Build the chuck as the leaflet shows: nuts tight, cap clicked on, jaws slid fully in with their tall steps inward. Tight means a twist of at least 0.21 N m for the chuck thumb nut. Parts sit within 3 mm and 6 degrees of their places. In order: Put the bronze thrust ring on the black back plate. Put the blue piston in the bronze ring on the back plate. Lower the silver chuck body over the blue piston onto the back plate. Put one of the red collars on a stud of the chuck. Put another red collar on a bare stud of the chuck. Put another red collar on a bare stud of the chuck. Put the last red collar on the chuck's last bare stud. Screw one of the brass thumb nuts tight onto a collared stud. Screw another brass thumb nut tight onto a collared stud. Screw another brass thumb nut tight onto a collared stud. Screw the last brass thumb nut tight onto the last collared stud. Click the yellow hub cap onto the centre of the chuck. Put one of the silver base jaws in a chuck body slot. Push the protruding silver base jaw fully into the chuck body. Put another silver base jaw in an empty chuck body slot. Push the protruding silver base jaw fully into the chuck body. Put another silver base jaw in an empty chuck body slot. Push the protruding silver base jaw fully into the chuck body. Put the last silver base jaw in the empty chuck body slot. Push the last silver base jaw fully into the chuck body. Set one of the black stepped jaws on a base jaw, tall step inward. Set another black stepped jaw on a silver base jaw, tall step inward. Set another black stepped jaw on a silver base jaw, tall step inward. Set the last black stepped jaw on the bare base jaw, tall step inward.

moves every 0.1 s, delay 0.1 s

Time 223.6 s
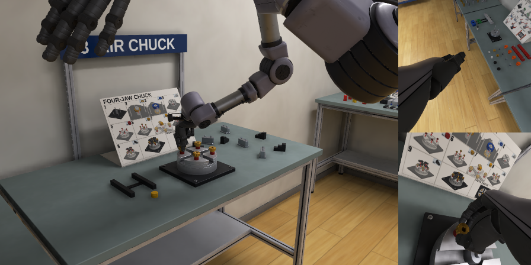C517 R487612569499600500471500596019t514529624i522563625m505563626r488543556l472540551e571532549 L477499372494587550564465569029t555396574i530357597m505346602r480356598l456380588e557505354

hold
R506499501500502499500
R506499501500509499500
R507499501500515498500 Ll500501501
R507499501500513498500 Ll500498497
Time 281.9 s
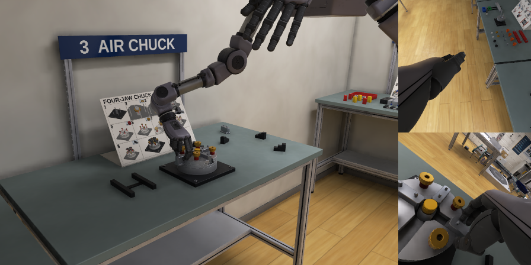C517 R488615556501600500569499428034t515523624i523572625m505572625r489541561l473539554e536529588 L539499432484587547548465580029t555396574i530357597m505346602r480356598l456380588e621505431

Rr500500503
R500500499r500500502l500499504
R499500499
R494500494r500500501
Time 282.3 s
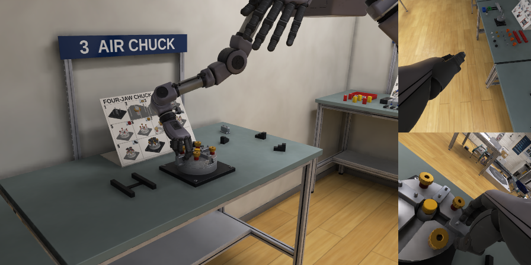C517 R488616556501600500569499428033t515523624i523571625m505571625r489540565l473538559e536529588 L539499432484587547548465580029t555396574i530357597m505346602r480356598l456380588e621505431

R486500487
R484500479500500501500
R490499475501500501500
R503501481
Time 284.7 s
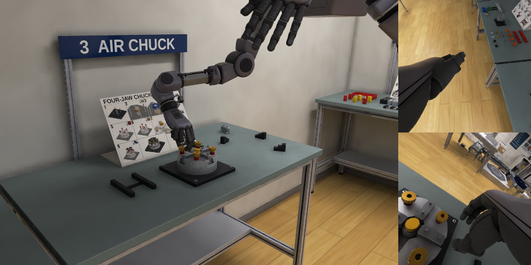C517 R491601552503600504563501422040t516519624i523574625m505575625r489540566l473538560e543532587 L539499432484587547548465580029t555396574i530357597m505346602r480356598l456380588e621505431

R517499542518528486500
R517502541518529486500
R517503540518530486500
R518502539518530486500 Ll500501501
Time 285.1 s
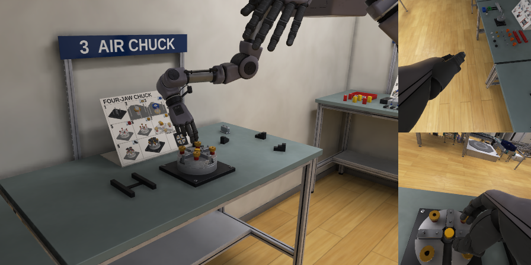C517 R499600571531592524525517405040t515519624i523574625m505575625r489540566l473538560e550536602 L539499432484587548548465580029t555396574i530357597m505346602r480356598l456380588e621505431

R518500537518529487500 Ll500498497
R518498536519529488500
R518497533519529488500
R518496532519530488500
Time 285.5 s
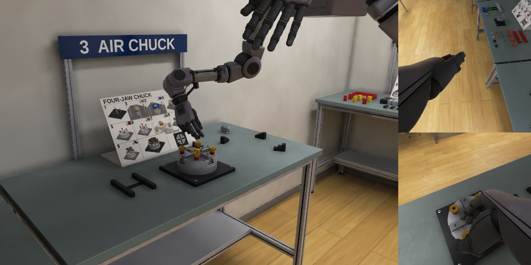C517 R508599586557577528490541409040t515519624i523574625m505575625r489540566l473538560e556536615 L539499432484587548548465580029t555396574i530357597m505346602r480356598l456380589e621505431

R517495530519529489500
R517495530520530489500
R516494528520530490500
R516493527520530490500
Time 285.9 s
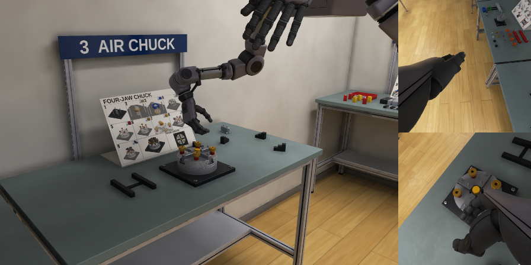C517 R514597597576562520467563430040t515519624i523574625m505575625r489540566l473538560e559534624 L539499432484587548548465580029t555396574i530357597m505346602r480356598l456380588e621505431

R515492526520529491500
R514492524520529491500
R513493523521530492500
R513496523521530492500
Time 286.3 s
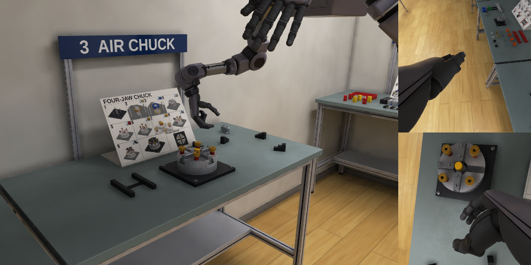C517 R521593606588548502454583469040t515519624i523574625m505575625r489540566l473538560e564530636 L539499432484587548548465580029t555396574i530357597m505346602r480356598l456380588e621505431

R510501523520530493500
R507506523520529494500
R505511525521530495500
R504515526521530496500
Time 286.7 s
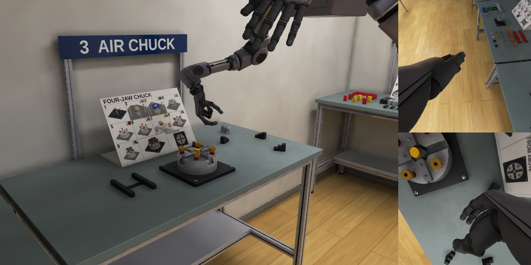C517 R525594615587543477459590514040t515519624i523574625m505575625r489540566l473538560e567525646 L539499432484587548548465580029t555396574i530357597m505346602r480356598l456380588e621505431

R503519529522531497500
R503521530522530498500
R504522533522530499500
R503522535521529500500
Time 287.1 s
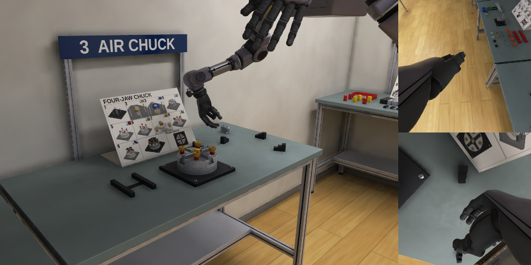C517 R525602626574550456477581554040t515519624i523574625m505575625r489540566l473538560e569523651 L539499432484587547548465580029t555396574i530357597m505346602r480356598l456380588e621505431

R504522539522530500500
R505521540523530500500 Ll500501501
R507519542523529501500 Ll500498497
R507518544523528502500
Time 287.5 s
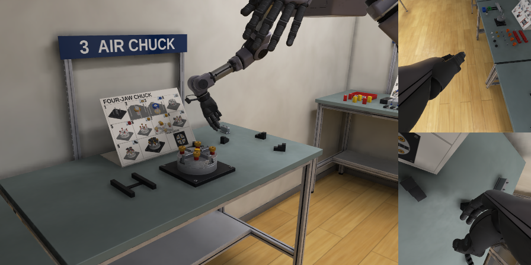C517 R526611642553566447507559580040t515519624i523574625m505575625r489540566l473538560e570521653 L539499432484587547548465580029t555396574i530357597m505346602r480356598l456381589e621505431

R510516547524528503500
R511514548524528504500
R513511550524528504500
R513509552525528505500
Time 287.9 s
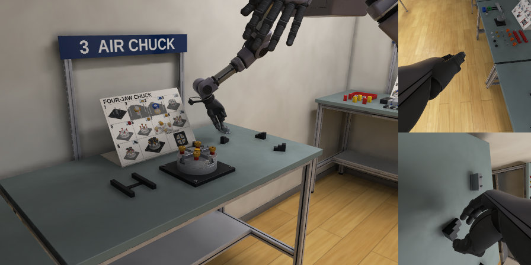C517 R530619664526586457544529585040t515519624i523574625m505575625r489540566l473538560e571518656 L539499432484587547548465580029t555396574i530357597m505346602r480356598l456380588e621505431

R515506552525527506500
R517504553525526506500
R517501551523524506500
R515498545521521506500
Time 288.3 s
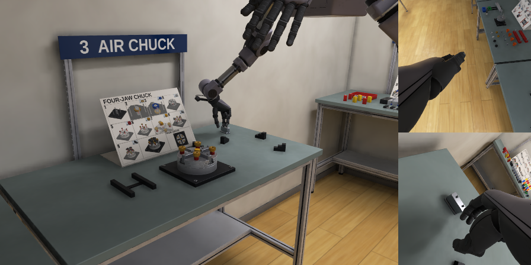C517 R534621684509597479569509572040t515519624i523574625m505575625r489540566l473538560e572517658 L539499432484587547548465580029t555396574i530357597m505346602r480356598l456380588e621505431

R513497534517516505500
R509498523512511504500
R505499512506506502500
R501499504
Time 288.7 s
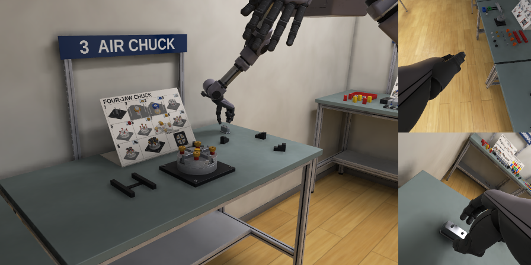C517 R539620698500600499582501557040t515519624i523574625m505575625r489540566l473538560e573516659 L539499432484587547548465580029t555396574i530357597m505346602r480356598l456380588e621505431

R500499501501500500500
R500500500
hold
R500502499t500502500i500498500m500498500
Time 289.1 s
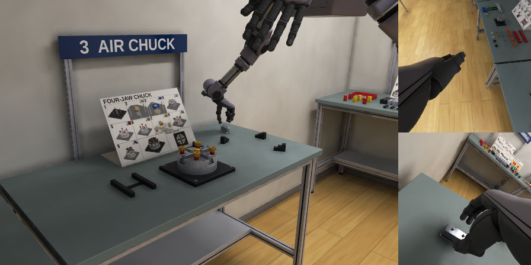C517 R539620698500600500583500556040t515519624i523574625m505575625r489540566l473538560e573515659 L539499432484587547548465580029t555396574i530357597m505346602r480356598l456380588e621505431

R502508499t500506500i499495500m500495500
R505516499499501499500m500495500 Ll500501501
R505521499t500505500i499495500m500495500 Ll500498497
R502520499t500504500i499494500m500495500
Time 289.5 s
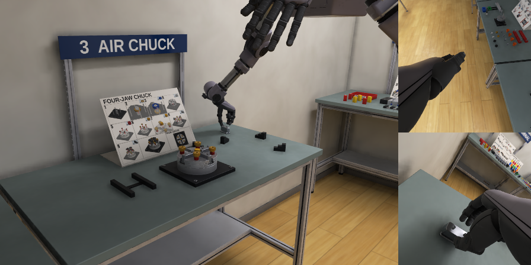C517 R540626698501600499583500556029t515525624i522569626m505569625r489540566l473538560e570520654 L539499432484587547548465580029t555396574i530357597m505346602r480356598l457381590e621505431

R500512499t500504500m500495500
Rt500504500i499494500m500494500
Rt500505500i499494500m500494500
Rt500504500i499494500m500494500
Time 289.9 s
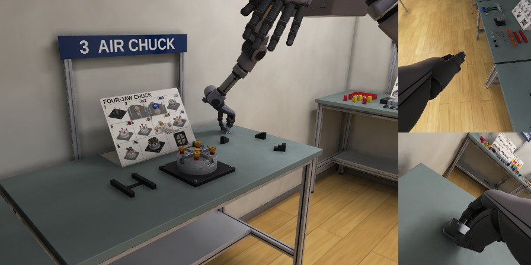C517 R540629698501600500583500556019t515529625i522563626m505563626r489540566l473538560e567522651 L539499432484587547548465580029t555396574i530357597m505346602r480356598l456380588e621505431

Rt500501499i500498499m500499499
Rt501516495i499492497m500493496r500500499l500500499
Rt503530488i499485494m500486493r500500497l500500497
Rt505539481i498480491m500481490
Rr500500497l500500498
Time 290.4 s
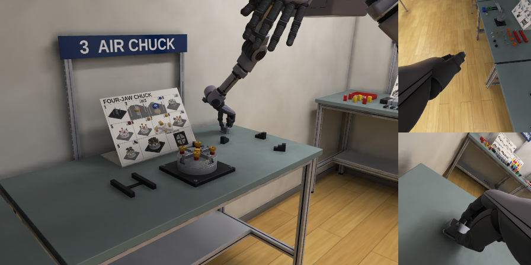C517 R540629698500600500583500556015t515531624i522561625m505561625r489540565l473538558e567522651 L539499432484587547548465580029t555396574i530357597m505346602r480356598l456380588e621505431

Ri498479491m500481490r500500497l500500498
Rl500500498
Rr500500497l500500498
hold
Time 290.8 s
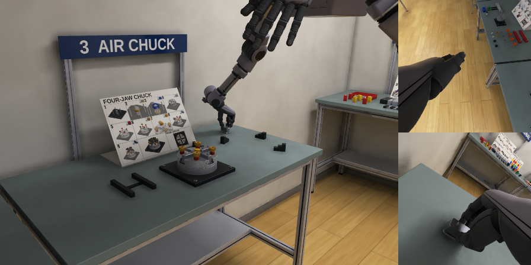C517 R540629698501600500583500556014t515532624i522561625m505561625r489540561l473538555e567522650 L539499432484587547548465580029t555396574i530357597m505346602r480356598l456380588e621505431

Rr500501497l500501498
hold
hold
R496489494r500501498l500501498
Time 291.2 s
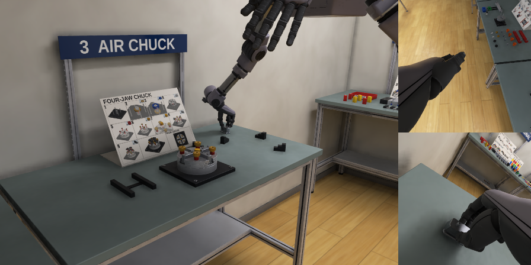C517 R540629698501600500583500556014t515532624i522561625m505561625r488541558l473539553e567522651 L539499432484587547548465580029t555396574i530357597m505346602r480356598l456380588e621505431

R492481485500499500500 Ll500501501
R484480471 Ll500498497
R476484457500498500500
R470489447500498500500
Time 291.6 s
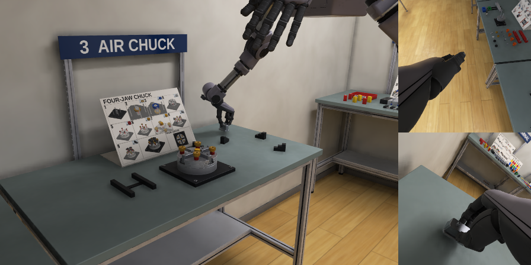C517 R538623692501600500583499556014t515532624i522561625m505561625r488542556l472539551e572519655 L540499432484587548548465580029t555396574i530357597m505346602r480356598l457381590e621505431

R470492446500497500500
R470494446
R469494446499498500500
R469494446499497500500
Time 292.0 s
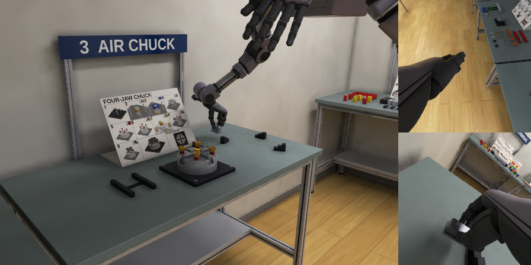C517 R524619667500600500580499559014t515532624i522561625m505561625r488542556l472539551e570527644 L540499432484587547548465580029t555396574i530357597m505346602r480356598l456380588e621505431

R469494445500497500500
R470493445500498500500
R469493445500498500500
R469493446500498500500
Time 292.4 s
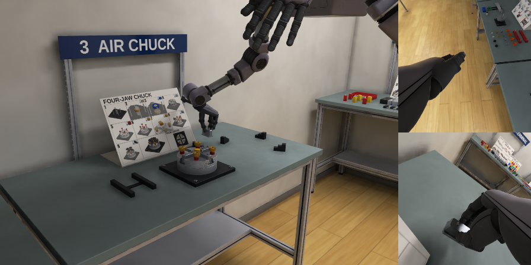C517 R513617647501600500578500562014t515532624i522561625m505561625r488542556l472539551e565532632 L540499432484587547548465580029t555396574i530357597m505346602r480356598l456380588e621505431

R470494446500497500500
R470494446
R470494445500498501500
R469493445500498501500
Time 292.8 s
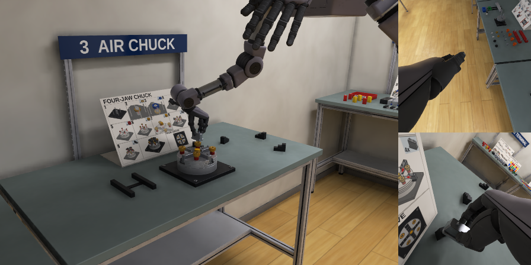C517 R501615625501600500576499565014t515532624i522561625m505561625r488542556l472539551e556536613 L540499432484587547548465580029t555396574i530357597m505346602r480356598l456380588e621505431

R470493446500497500500
R471494448500497500500
R472497450
R479503462500499500500
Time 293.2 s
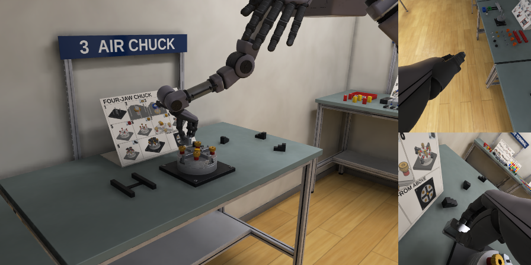C517 R489613602500600500574500567014t515532624i522561625m505561625r488542556l472539551e543533594 L540499432484587547548465580029t555396574i530357597m505346602r480356598l456380588e621505431

R486507475500499500500 Ll500501501
R493506489 Ll500498497
hold
R499499500
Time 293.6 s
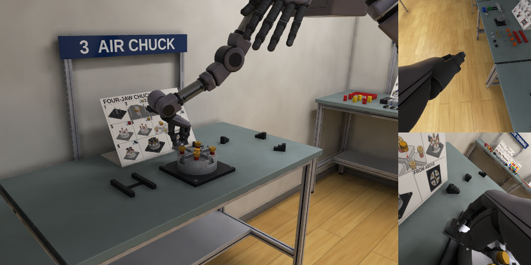C517 R482615590501600500573499569014t515532624i522561625m505561625r488542556l472539551e532527583 L539499432484587547548465580029t555396574i530357597m505346602r480356598l457381590e621505431

hold
R500499499
R503499498499500501500
R507500496
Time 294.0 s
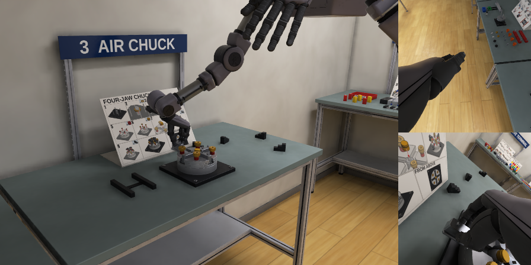C517 R482615590500600500573500568014t515532624i522561625m505561625r488542556l472539551e532527583 L539499432484587547548465580029t555396574i530357597m505346602r480356598l456380588e621505431

R509500494
R507499493
R503499495
hold
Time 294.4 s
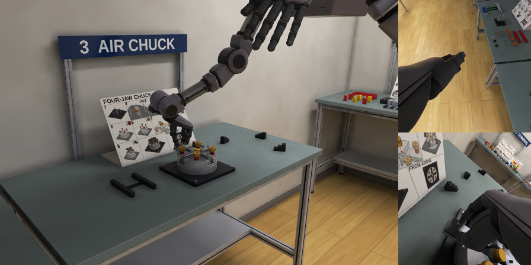C517 R485615588499600499573501568014t515532624i522561625m505561625r488542556l472539551e537529583 L539499432484587547548465580029t555396574i530357597m505346602r480356598l456380588e621505431

hold
R499498500
hold
R500498499
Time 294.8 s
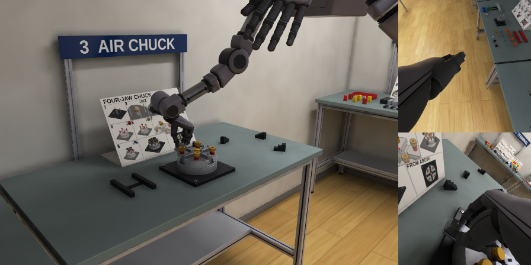C517 R486615588500600499573501568014t515532624i522561625m505561625r488542556l472539551e537529583 L540499432484587547548465580029t555396574i530357597m505346602r480356598l456380588e621505431

R503499496
R507500492
R510500489
R509499490
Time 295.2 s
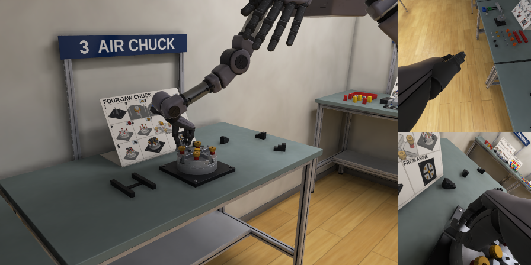C517 R488616585500600499573501568014t515532624i522561625m505561625r488542556l472539551e538529582 L539499432484587547548465580029t555396574i530357597m505346602r480356598l456380588e621505431

R505498494 Ll500501501
Ll500498497
R500498500
hold
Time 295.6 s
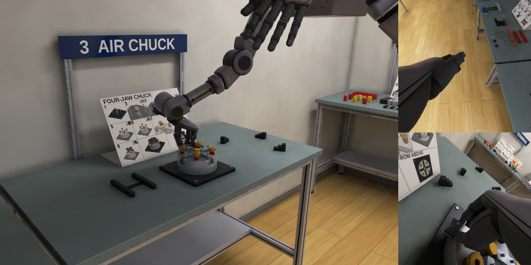C517 R490616583500600499573501569014t515532624i522561625m505561625r488542556l472539551e541530581 L539499432484587547548465580029t555396574i530357597m505346602r480356598l456381589e621505431

hold
R499500500t504529488i499483494m500486494r500501500l500501500
Rt501510497i500494498m500495498
Rt500499500i500500499m500500499r500499500l500499500
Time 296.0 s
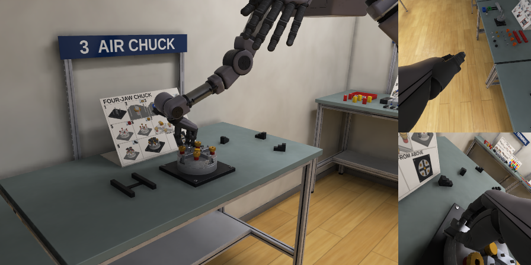C517 R490616583500600499573501568015t515532624i522561626m505561625r488543556l472540551e541530581 L539499432484587547548465580029t555396574i530357597m505346602r480356598l456380588e621505431

Ri500501500m500501500r500499500l500499500
hold
Rt500500499i500501500m500501500
Rt500498500i500502500m500503500
Rt500494500i501507500m500507500r500499503l500499502
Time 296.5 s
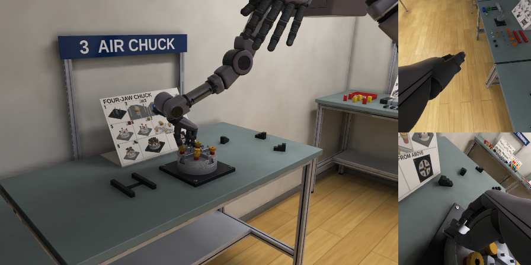C517 R489616583500600499573501569019t515529624i522563625m505563625r488542556l472539551e541530581 L539499432484587547548465580029t555396574i530357597m505346602r480356598l456380588e621505431

Rt500493500i501507500m500507500r500499505l500499505
Rt500495500m500504500r500499507l500499505
Rt500498500r500499506l500499505
Rr500500505
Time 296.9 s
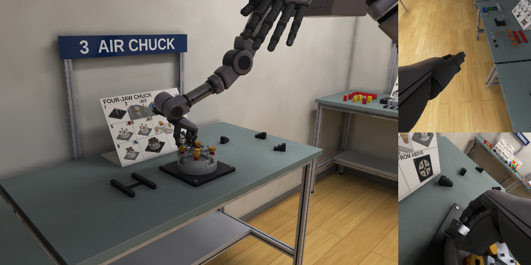C517 R490616583500600499573501569032t515523624i523570625m505570625r489540561l473538555e541530581 L539499432484587547548465580029t555396574i530357597m505346602r480356598l456380588e621505431

Rt500501500r500500503l500500502
R499500501l500500501
R498500503l500500501
R491500510
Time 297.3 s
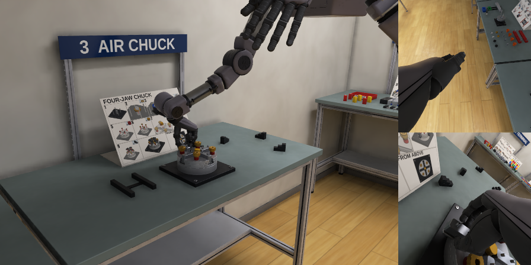C517 R489616583500600499573501569032t515523624i523571625m505570625r489540566l473538559e541530581 L539499432484587547548465580029t555396574i530357597m505346602r480356598l456380588e621505431

R485499517
R488499523 Ll500501501
R500500523 Ll500498497
R512501512
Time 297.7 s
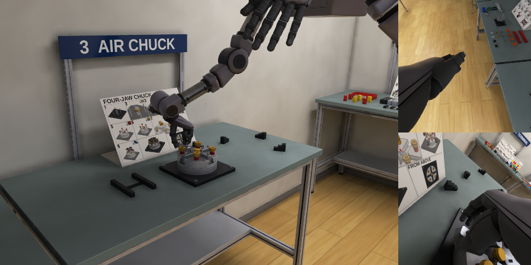C517 R485615589499600499573501568032t515523624i523571625m505570625r489540566l473538559e537529584 L539499432484587547548465580029t555396574i530357597m505346602r480356598l456380589e621505431

R517501498
R517501489
R514501488
R511500489
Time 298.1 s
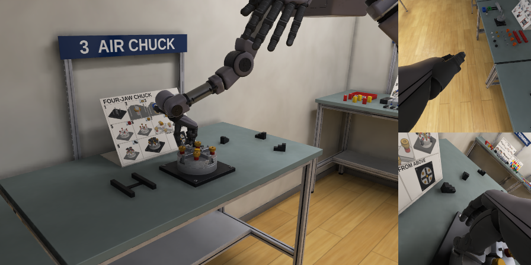C517 R491616591499600499573501568032t516523624i523571625m505570625r489540566l473538559e545533586 L539499432484587547548465580029t555396574i530357597m505346602r480356598l456380588e621505431

R509500490t498500500
hold
R502500497
hold
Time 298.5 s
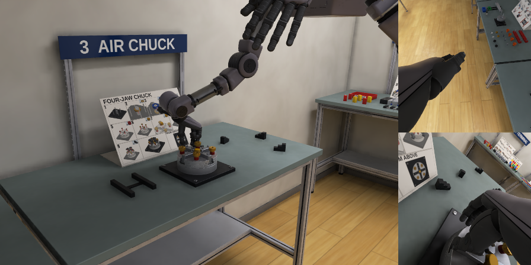C517 R494616588499600499573501568032t516523624i523571625m505570625r489540566l473538559e547533585 L539499432484587547548465580029t555396574i530357597m505346602r480356598l456380588e621505431

Rt497500500
R500499500500499500500t497498501i500502500m500502500
R496491504t496494500i501505500m500506500
R493484510498498498500t496493500
R498487515492491494500t497494500
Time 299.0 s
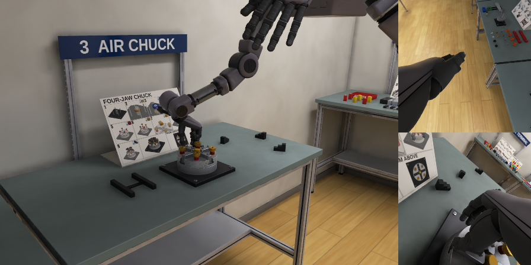C517 R493614588499600500573501569036t515521625i523573625m505572625r489540566l473538559e547533585 L539499432484587547548465580029t555396574i530357597m505346602r480356598l456380588e621505431

R508496518484482489500t501499500
R517504518479476486500t502501500
R517505518478475487500
R516504517478475488500
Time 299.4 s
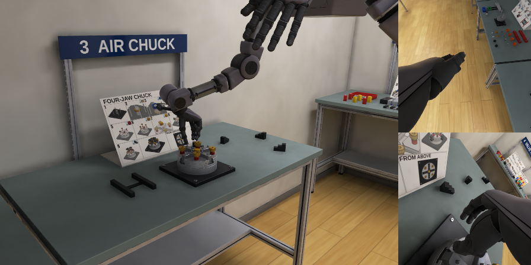C517 R496612594515597482557507582044t514517625i523576625m505576625r489540566l473538559e550535594 L540499432484587548548465580029t555396574i530357597m505346602r480356598l456380588e621505431

R517503516477474488500 Ll500501501
R517500516477473489500 Ll500498497
R517498515477473491500
R518496515477473491500
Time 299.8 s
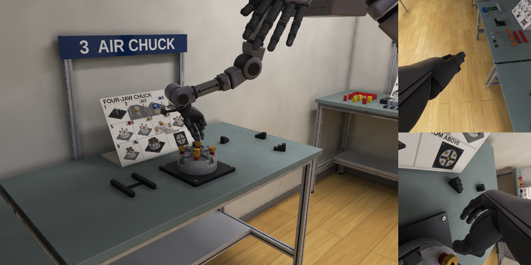C517 R504612600541584463527528592043t514517625i523576625m505576625r489540566l473538559e554537605 L539499432484587548548465580029t555396574i530357597m505346602r480356598l457381590e621505431

R518495515477473492500
R518493515477473492500
R518492515477472493500
R518490515477471494500
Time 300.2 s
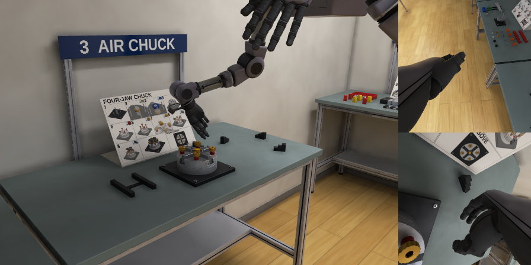C517 R512609606565565460497555584043t514517625i523576625m505576625r489540566l473538559e559536616 L539499432484587548548465580029t555396574i530357597m505346602r480356598l456380588e621505431

R518489514477472494500
R518489514478472495500
R517489515477472495500
R517489515477472495500
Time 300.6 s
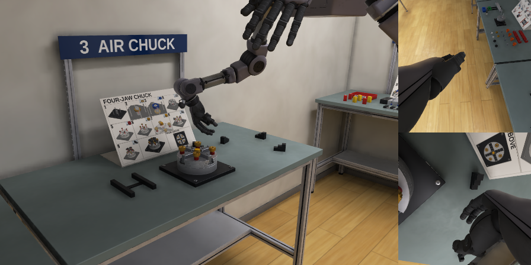C517 R520604612584547472474579556043t514517625i523576625m505576625r489540566l473538559e563534626 L539499432484587548548465580029t555396574i530357597m505346602r480356598l456380588e621505431

R516490515478472496500
R516491516478472496500
R515493515477472496500
R513494515477472497500
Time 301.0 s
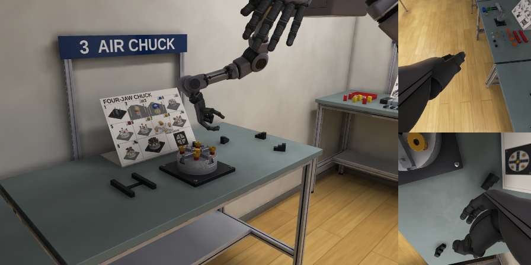C517 R528600619593536495465592515043t514517625i523576625m505576625r489540566l473538559e566531635 L539499432484587547548465580029t555396574i530357597m505346602r480356598l456380588e621505431

R513496516477473497500
R513500516476473498500
R511503517476473499500
R509507517476473500500
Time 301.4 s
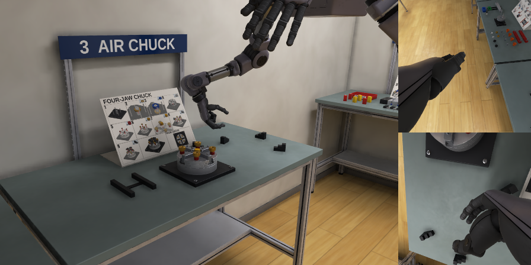C517 R533598627591535521472591471043t514517625i523576625m505576625r489540566l473538559e568528642 L539499432484587547548465580029t555396574i530357597m505346602r480356598l456380588e621505431

R508509518476473500500 Ll500501501
R508511517476474501500 Ll500498497
R507512518475473502500
R506512518475474503500
